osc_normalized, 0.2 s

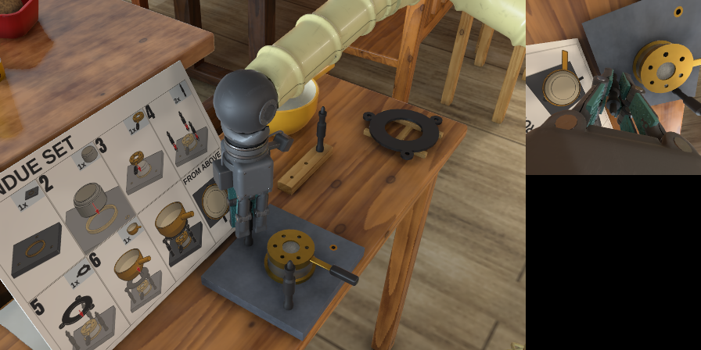R 628 295 79, 0 0 -100, -85 52 0, 14. Camera 216 824 770, 44 -61 -66, -81 -58 0

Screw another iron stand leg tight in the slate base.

[0.005, 0.003, -0.001, 0.002, 0.000, -0.636, 1.00]
